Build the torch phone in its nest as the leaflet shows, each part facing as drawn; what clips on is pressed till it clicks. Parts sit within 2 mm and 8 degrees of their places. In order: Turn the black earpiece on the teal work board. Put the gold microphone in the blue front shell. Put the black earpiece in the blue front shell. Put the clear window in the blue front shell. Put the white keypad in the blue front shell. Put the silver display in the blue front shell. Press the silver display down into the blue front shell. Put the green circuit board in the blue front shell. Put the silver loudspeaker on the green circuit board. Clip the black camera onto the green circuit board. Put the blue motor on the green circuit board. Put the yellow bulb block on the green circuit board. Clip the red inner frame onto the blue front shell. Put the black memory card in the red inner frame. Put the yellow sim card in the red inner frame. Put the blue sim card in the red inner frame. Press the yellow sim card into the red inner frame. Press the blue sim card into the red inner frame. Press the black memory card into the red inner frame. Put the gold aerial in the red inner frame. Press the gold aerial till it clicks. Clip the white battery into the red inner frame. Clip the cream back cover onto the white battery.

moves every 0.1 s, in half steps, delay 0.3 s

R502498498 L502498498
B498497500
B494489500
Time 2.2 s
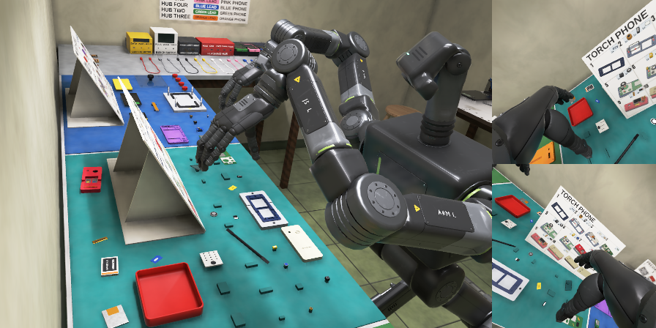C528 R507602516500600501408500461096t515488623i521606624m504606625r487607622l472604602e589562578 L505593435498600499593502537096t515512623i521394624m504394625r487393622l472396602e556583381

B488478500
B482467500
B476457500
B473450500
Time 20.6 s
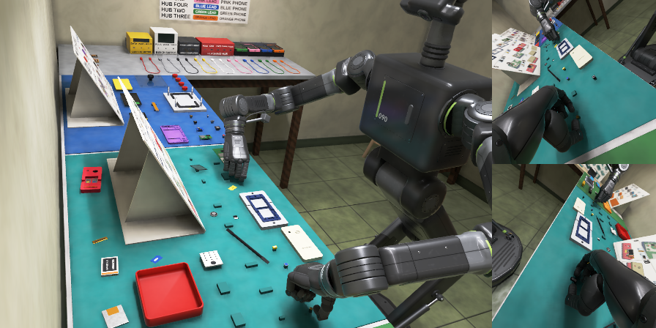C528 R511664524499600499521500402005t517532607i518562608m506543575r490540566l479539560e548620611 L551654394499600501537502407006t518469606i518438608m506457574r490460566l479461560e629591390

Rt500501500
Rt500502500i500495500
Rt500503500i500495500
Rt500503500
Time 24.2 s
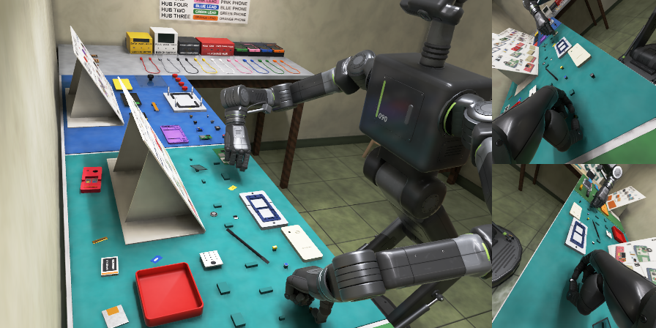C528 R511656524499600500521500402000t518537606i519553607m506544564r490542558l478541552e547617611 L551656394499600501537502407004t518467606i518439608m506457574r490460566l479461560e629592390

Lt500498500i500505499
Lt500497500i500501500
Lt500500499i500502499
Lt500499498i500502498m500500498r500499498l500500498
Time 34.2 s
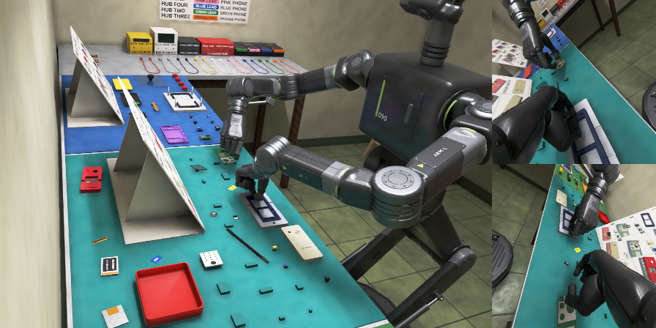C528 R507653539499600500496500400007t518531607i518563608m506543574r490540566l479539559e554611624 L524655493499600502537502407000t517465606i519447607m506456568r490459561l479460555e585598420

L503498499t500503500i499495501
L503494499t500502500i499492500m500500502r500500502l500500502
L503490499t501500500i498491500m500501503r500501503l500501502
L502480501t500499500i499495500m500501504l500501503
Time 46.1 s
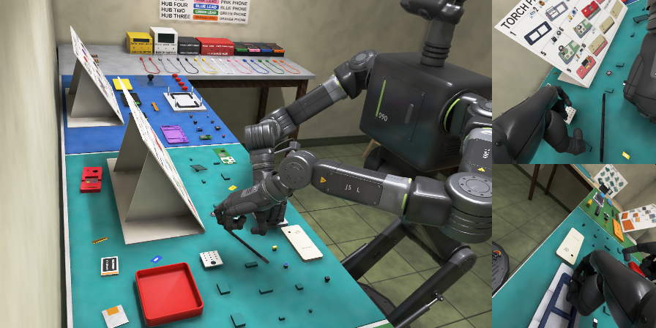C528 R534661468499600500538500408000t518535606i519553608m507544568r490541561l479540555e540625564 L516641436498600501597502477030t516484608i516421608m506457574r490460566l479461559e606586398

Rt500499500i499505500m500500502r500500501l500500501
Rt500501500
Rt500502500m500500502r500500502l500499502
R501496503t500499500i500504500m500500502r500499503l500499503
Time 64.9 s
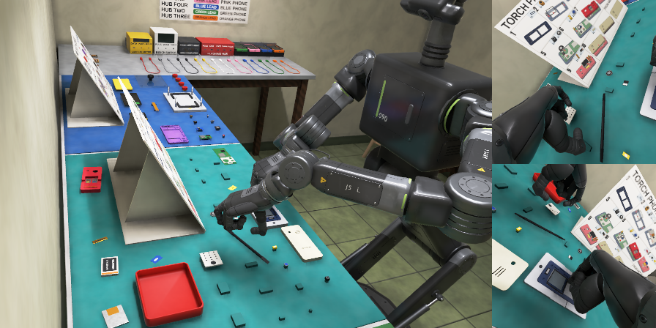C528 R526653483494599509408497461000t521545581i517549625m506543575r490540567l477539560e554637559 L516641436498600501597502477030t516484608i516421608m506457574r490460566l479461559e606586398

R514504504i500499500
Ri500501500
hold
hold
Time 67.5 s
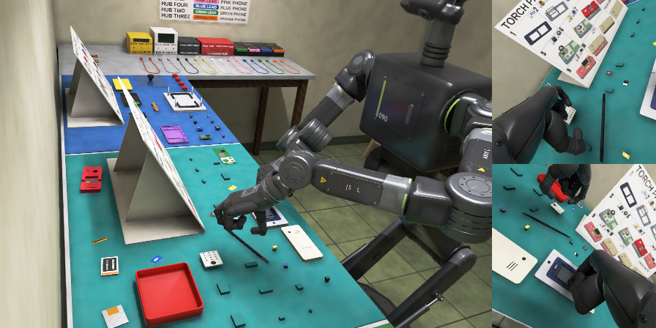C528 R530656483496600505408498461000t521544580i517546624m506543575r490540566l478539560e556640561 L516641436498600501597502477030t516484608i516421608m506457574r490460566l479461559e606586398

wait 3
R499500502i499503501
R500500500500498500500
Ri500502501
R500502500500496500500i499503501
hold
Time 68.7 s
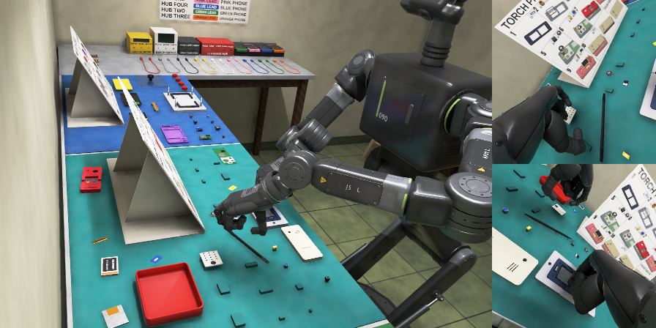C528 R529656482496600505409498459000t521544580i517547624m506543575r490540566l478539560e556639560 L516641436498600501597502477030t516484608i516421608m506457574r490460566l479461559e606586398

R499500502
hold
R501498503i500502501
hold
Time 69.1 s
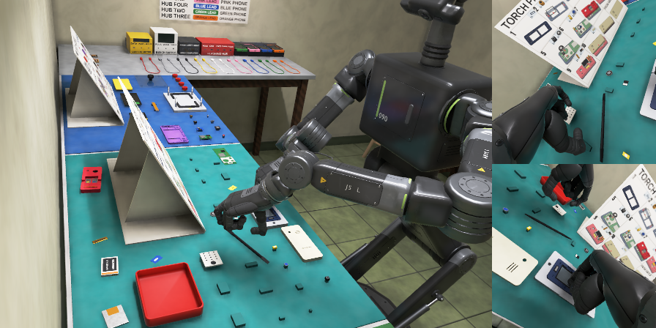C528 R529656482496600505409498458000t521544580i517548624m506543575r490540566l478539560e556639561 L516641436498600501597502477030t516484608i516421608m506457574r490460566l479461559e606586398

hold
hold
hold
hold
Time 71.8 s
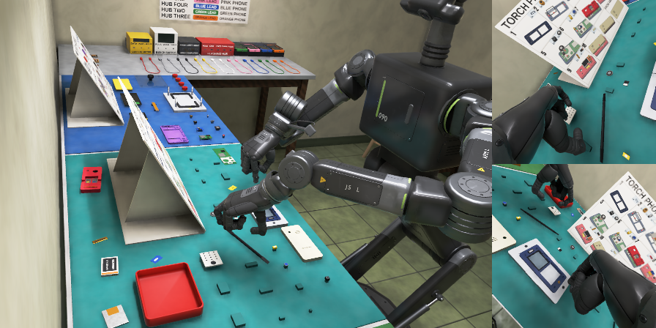C528 R520646499499600501421500438000t521544580i517548625m506543575r490540566l478539560e551635581 L515641435498600501598502479030t516484608i516422608m506457574r490460566l479461559e606586398

R500488576500486500500 L480512487499474502500r500500501
R500488576500484500500 L480512485500474500500
R497486577500484500500 L481510488500476500500
R498484575500486500500 L482512486500476500500
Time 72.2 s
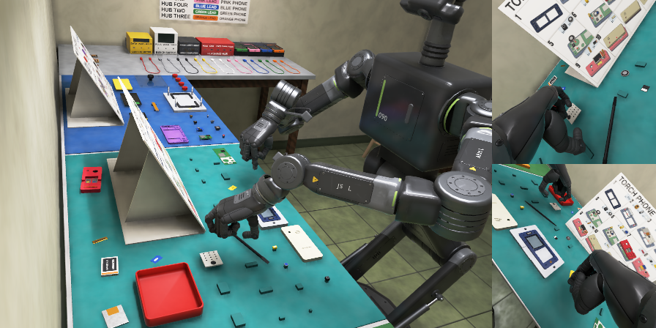C528 R520644515499600500428500431000t521544580i517548625m506543575r490540566l478539560e553631599 L511644434498600500600502495029t516484607i516423608m506457574r490460566l479461560e603587401

R498486575500486500500 L481512488497474501500
R498486575500486500500 L480512485497474501500
R498486575500486500500 L482514486499476502500
R498486575501486498500e545450567 L483524488500476500500
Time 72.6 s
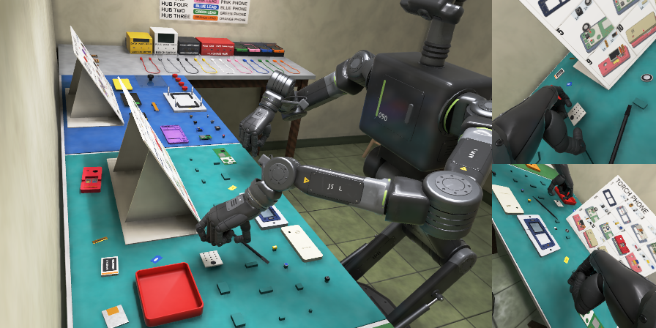C528 R519641530499600500436499423000t521544580i517548625m506543575r490540566l478539560e558624616 L506647431498600500599502513029t516484607i516423608m506457574r490460566l478461560e599589403

R500486570501486498500e543458556 L486534492500478500500
R501490544e529474534 L492526494500484500500
R501494518
R502496501
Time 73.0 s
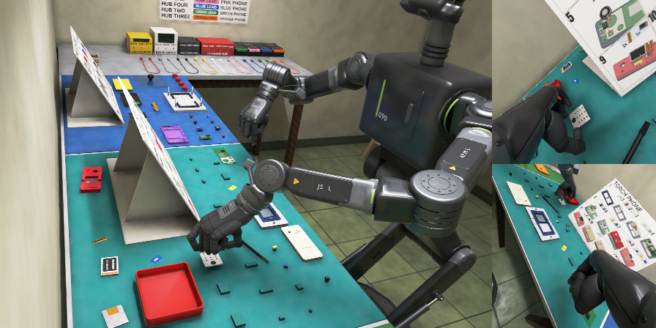C528 R519639543499600500443499418000t521544580i517548625m506543575r490540566l478539560e567614632 L503650430498600499596502528029t516484607i516423608m506457574r490460566l478461560e595591407

hold
hold
hold
hold
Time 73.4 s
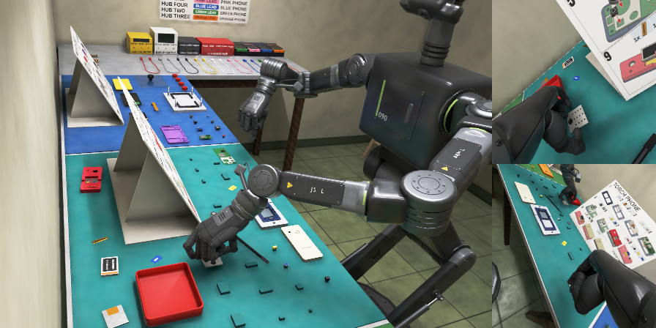C528 R519638551500600500447500415000t521544580i517548625m506543575r490540566l478539560e570610636 L501654429499600499593502537029t516484607i516423608m506457574r490460566l478461560e594593409

R503498497 L503498499
hold
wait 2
L503502499
L501506498
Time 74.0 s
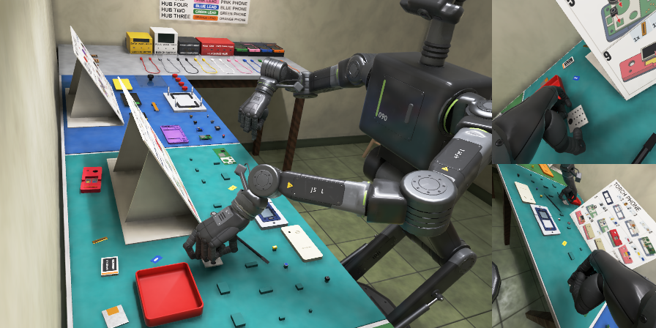C528 R519638550500600500447500415000t521544580i517548625m506543575r490540566l478539560e570610636 L501654429499600499593502536029t516484607i516423608m506457574r490460566l478461560e594593409

L501510498
L500508500
L502504501
hold
hold
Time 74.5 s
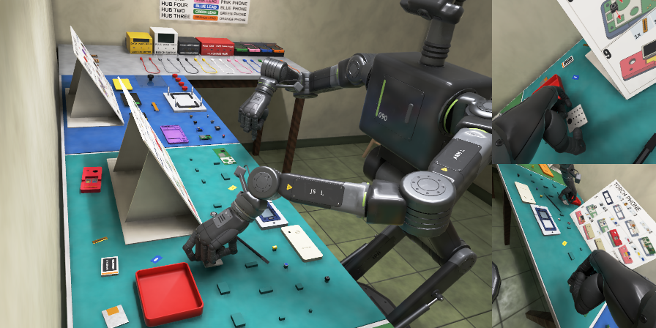C528 R519638550500600500447500415000t521544580i517548625m506543575r490540566l478539560e570610636 L501655429499600499593502537029t516484607i516423608m506457574r490460566l478461560e594594410

hold
hold
hold
L503498497
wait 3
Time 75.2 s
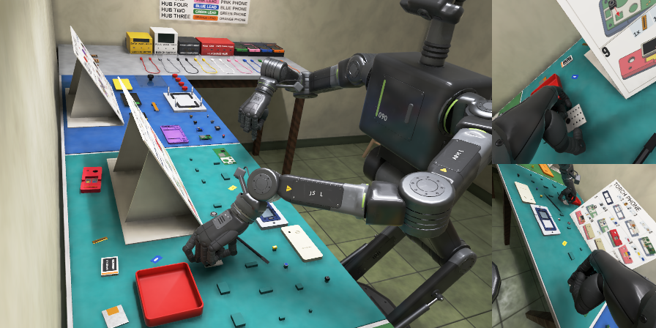C528 R519638550500600500447500415000t521544580i517548625m506543575r490540566l478539560e570610636 L501656429499600499593502536029t516484607i516423608m506457574r490460566l478461560e594594410

Lt501495500i501505500
hold
Lt500495500i500505500
Lt500497500i500505500
Lt499501500i500505500
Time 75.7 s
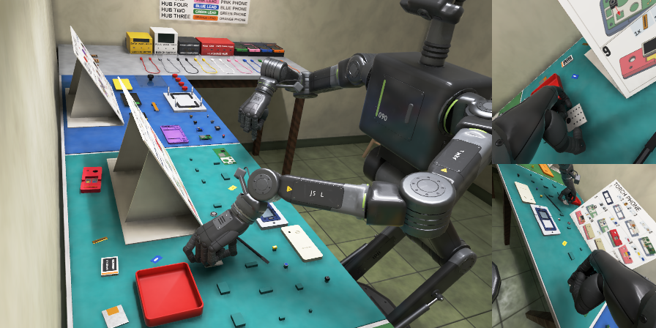C528 R519638550500600500447500415000t521544580i517548625m506543575r490540566l478539560e570610636 L501656429499600499593502536026t517482607i516425608m506457574r490460566l478461560e594594410

Lt500500499i501502499m500500499r500500499
Lm500500497r500500497l501500498
Lt501496499i501502499
Li500503499m500500497r500500497l501500497
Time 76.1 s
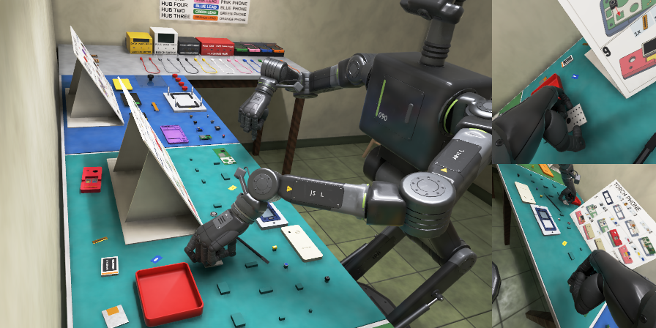C528 R519638550500600500447500415000t521544580i517548625m506543575r490540566l478539560e570610636 L501656429498600499593502536022t516481607i517429608m506457574r490460566l478461560e594594410

Lm500500497r500499498
hold
Lr500499498l500499498
hold
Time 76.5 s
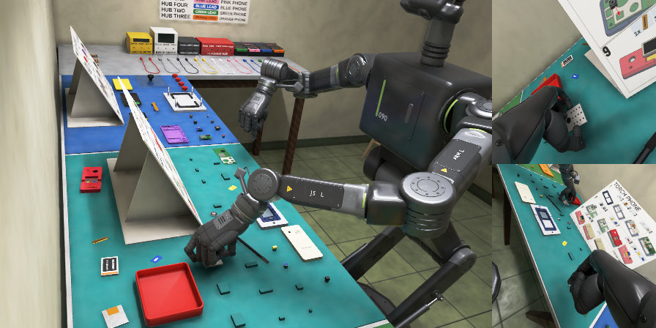C528 R519638550500600500447500415000t521544580i517548625m506543575r490540566l478539560e570610636 L501656429499600499593502536022t517480607i517429608m506457571r490460563l479461557e594594410

hold
L501494498
L501488498
L501480498
L504476502
L512470507e505482489
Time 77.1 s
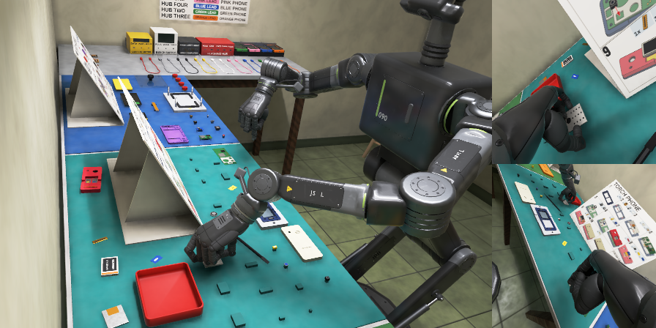C528 R519638550500600500447500415000t521544580i517548625m506543575r490540566l478539560e570610636 L501656429499600499593502536022t517480607i517428608m506457569r490459561l479460555e594594410

L519470511e508480486
L517480507
L507490503
hold
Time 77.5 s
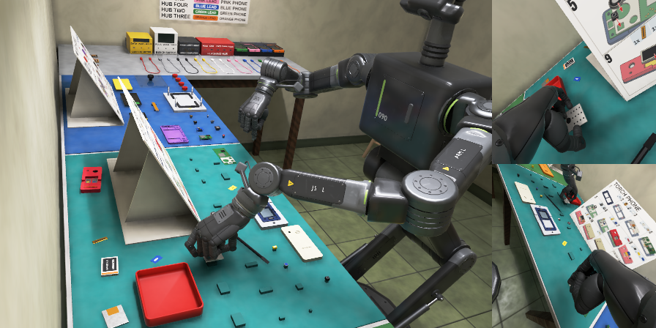C528 R519638550500600500447500415000t521544580i517548625m506543575r490540566l478539560e570611636 L501653429498600499593502536022t517480607i517428608m506457569r490459561l479460555e594592409

hold
hold
L530492526
L558488553498502499500
L574484571499502497500
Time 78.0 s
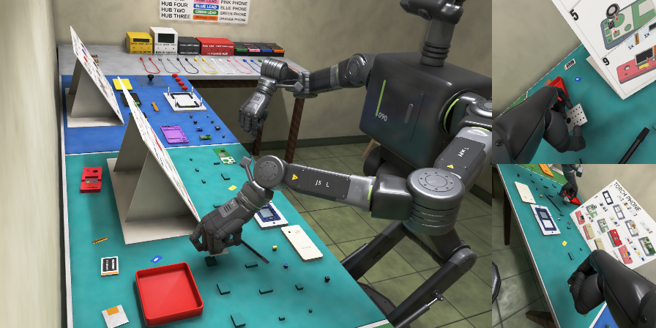C528 R519638550500600500447500415000t521544580i517548625m506543575r490540566l478539560e570610636 L503650431499600499593502537022t517480607i517428608m506457569r490459561l479460555e595590407

L570484574499502497500
L556490581e495498502
L541498587
L529502593
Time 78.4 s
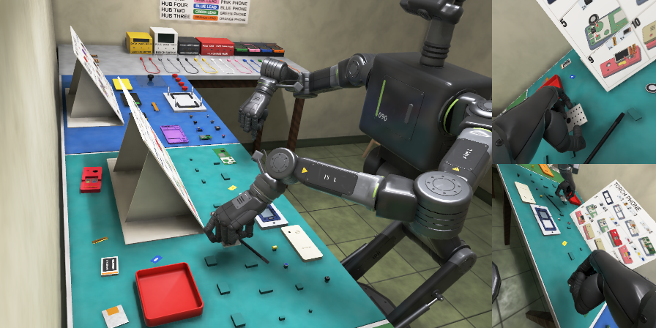C528 R519638550500600500447500415000t521544580i517548625m506543575r490540566l478539560e570610636 L510648437499600498593502536022t517480607i517428608m506457569r490459561l479460555e598591405

L525502594
L527502594
L527502594e459510545
L527502594e456510551
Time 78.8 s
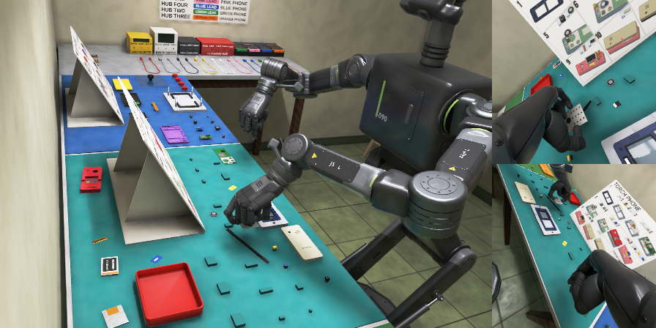C528 R519638550500600500447500416000t521544580i517548625m506543575r490540566l478539560e570611636 L521647456499600498594501535022t517480607i517428608m506457569r490459561l479460555e595592407

L525504594e458512556
R503498499 L523522588e462524558
L519532578e469528556
L512528547
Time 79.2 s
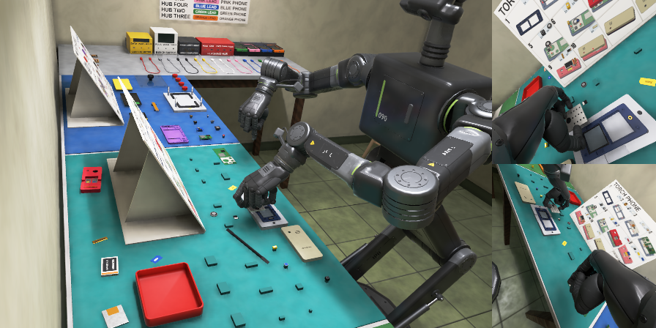C528 R519638550500600500447500415000t521544580i517548625m506543575r490540566l478539560e570611636 L526647475499600498594501535022t517480607i517428608m506457569r490459561l479460555e587594416

L505510518
hold
hold
hold
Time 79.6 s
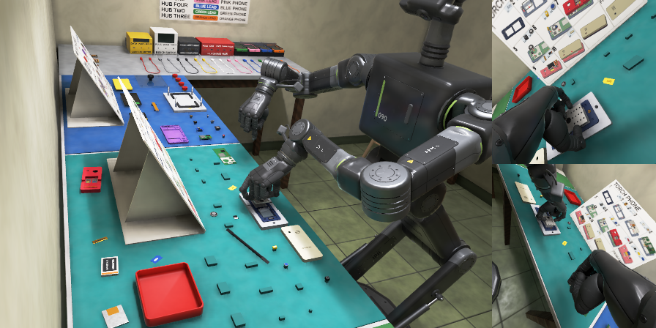C528 R519638551500600500447500416000t521544580i517548625m506543575r490540566l478539560e570611636 L530653491500600498594501535022t517480607i517428608m506457569r490459561l479460555e581599426

Lt499498499
hold
hold
L501500498
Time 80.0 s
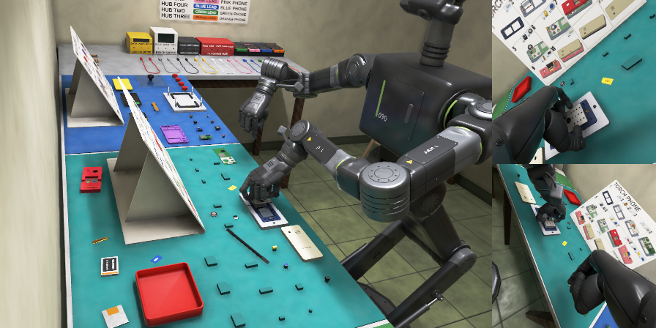C528 R519638550500600500447500415000t521544580i517548625m506543575r490540566l478539560e570611636 L530653491500600498594501535022t517480607i517428608m506457569r490459561l479460555e581599426

L502502496
L502504496
L503504499
hold
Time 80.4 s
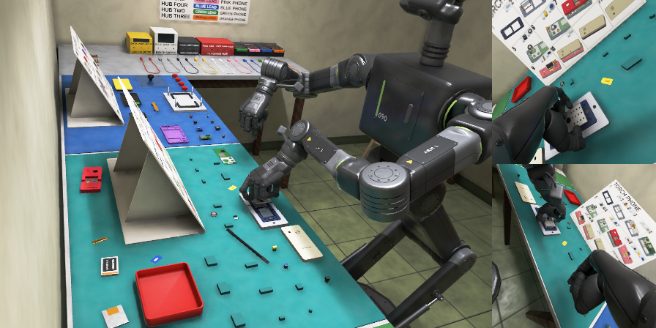C528 R519638550500600500447500416000t521544580i517548625m506543575r490540566l478539560e570611636 L530653491500600498594501535022t517480607i517428608m506457569r490459561l479460555e581599426

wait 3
L503500499
L503502499
hold
L501502498
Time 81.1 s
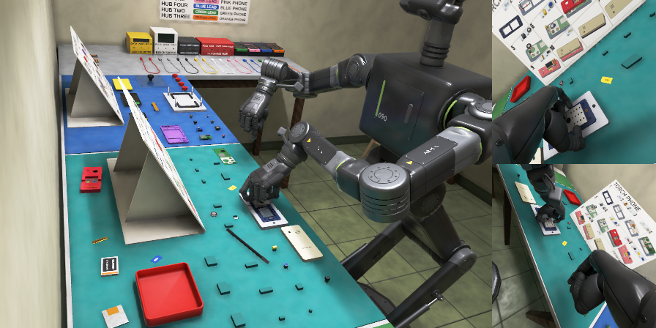C528 R519638550500600500447500415000t521544580i517548625m506543575r490540566l478539560e570611636 L530654491500600498594501535022t517480607i517428608m506457569r490459561l479460555e582600426

hold
hold
hold
L502498496
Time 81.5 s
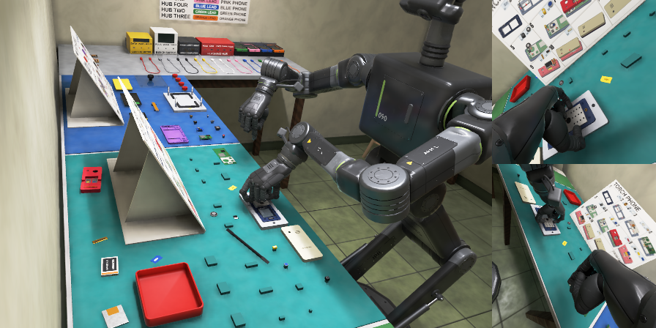C528 R519638550500600500447500415000t521544580i517548625m506543575r490540566l478539560e570611636 L530655491500600498594501535022t517480607i517428608m506457569r490459561l479460555e582600426

L500498496
hold
hold
hold
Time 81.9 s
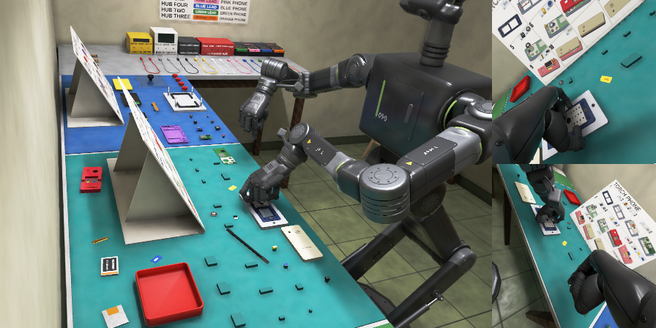C528 R519638550500600500447500415000t521544580i517548625m506543575r490540566l478539560e570611636 L530655491500600498594501535022t517480607i517428608m506457569r490459561l479460555e582600426

hold
hold
hold
L503500497
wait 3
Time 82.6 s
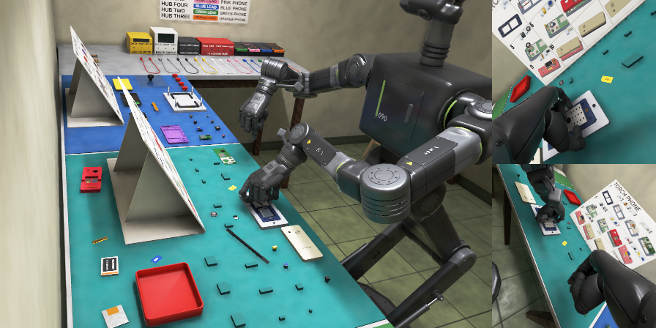C528 R519638550500600500447500415000t521544580i517548625m506543575r490540566l478539560e570611636 L530655490500600498594501535022t517480607i517428608m506457569r490459561l479460555e582600426

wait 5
L502500501
hold
L500500500
hold
hold
hold
hold
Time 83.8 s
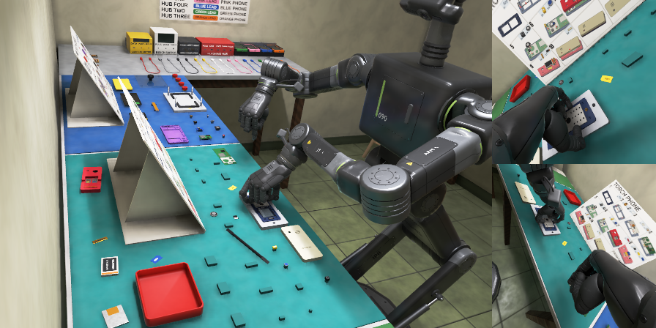C528 R519638550500600500447500415000t521544580i517548625m506543575r490540566l478539560e570611636 L530655490500600498594501535022t517480607i517428608m506457569r490459561l479460555e582600426

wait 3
Lt499499499i500502500
Lt500501500i500501500
Li500499500
Lt500502500i500498500
Lt500503500i500497500
Lt499503500i499496500
Lt500502500i499495500
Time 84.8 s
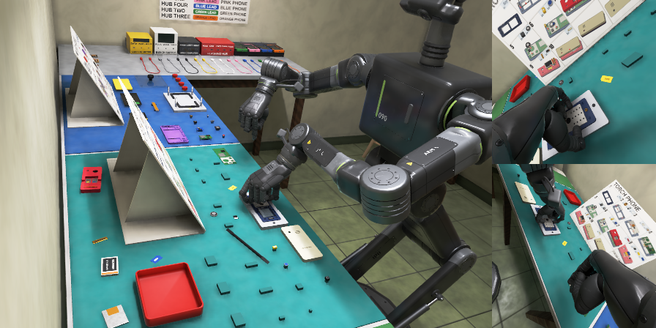C528 R519638550500600500447500415000t521544580i517548625m506543575r490540566l478539560e570611636 L530655490500600498594501535022t517480607i517429608m506457569r490459561l479460555e582600426

hold
Li499496500
hold
Li500499500
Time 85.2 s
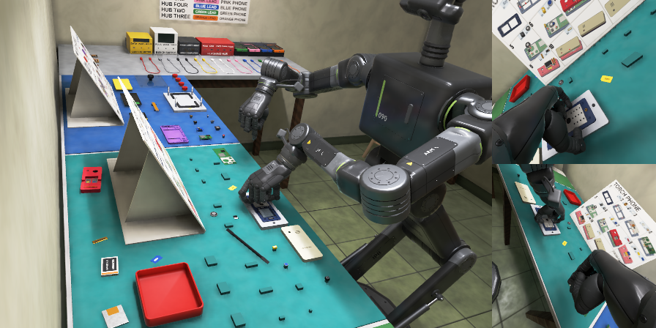C528 R519638551500600500447500415000t521544580i517548625m506543575r490540566l478539560e570611636 L530655490500600498594501535027t516483607i516425607m506457569r490459561l479460555e582601426

Li500501500
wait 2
L503496499t499501500
L503492499
L501486498m500500501r500500501l500500501
L501480498t500499500m500500503r500500502l500501502
